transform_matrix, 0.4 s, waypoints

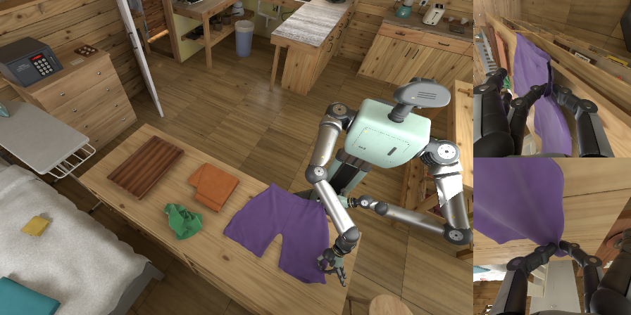R 663 32 100, 40 -4 -92, 5 100 -2, 0, tips 0 -1 140, 23 103 128, 0 16 146, -23 105 127. L 299 -71 73, 18 -75 -64, -15 62 -77, 0, tips 0 8 145, 23 -78 145, 0 -9 148, -23 -78 145. Base. Camera 1087 -245 1312, -52 -30 -80, -52 86 2
right matrix: -0.915 0.050 0.401 0.663 0.038 0.999 -0.039 0.032 -0.402 -0.020 -0.915 0.100; gripper: 0.000; thumb: 0.000 -0.001 0.140; index: 0.023 0.103 0.128; middle: 0.000 0.016 0.146; ring: -0.023 0.105 0.127
left matrix: -0.973 -0.145 0.179 0.299 -0.231 0.622 -0.748 -0.071 -0.003 -0.769 -0.639 0.073; gripper: 0.000; thumb: 0.000 0.008 0.145; index: 0.023 -0.078 0.145; middle: 0.000 -0.009 0.148; ring: -0.023 -0.078 0.145
base: 0.000 0.000 0.000

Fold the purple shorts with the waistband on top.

right matrix: -0.915 0.050 0.401 0.664 0.038 0.999 -0.038 0.021 -0.402 -0.020 -0.915 0.126; thumb: 0.000 0.000 0.139; index: 0.023 0.103 0.129; middle: 0.000 0.005 0.141; ring: -0.023 0.105 0.126
left matrix: -0.977 -0.138 0.164 0.298 -0.214 0.654 -0.726 -0.077 -0.008 -0.744 -0.668 0.087; thumb: 0.000 -0.016 0.132; middle: 0.000 0.028 0.125
